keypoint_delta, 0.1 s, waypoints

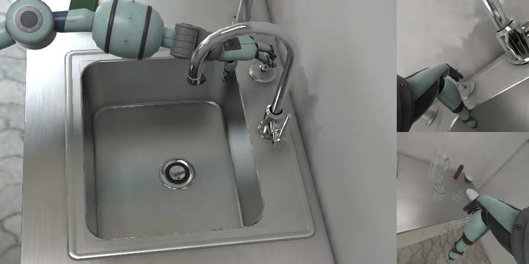R -328 885 233, 0 100 0, 79 0 -61, 96, tips 15 -12 123, 21 106 124, 4 106 125, -13 107 122. L 205 1101 898, 33 92 20, -91 37 -20, 96, tips 15 12 123, 24 -105 124, 6 -106 125, -10 -40 66. Camera 2036, 6 84 54, 100 -8 0

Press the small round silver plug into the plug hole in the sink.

R500500500499500501499500500 L500510503503500501502498501t500500500i499500500m500500500r500500500
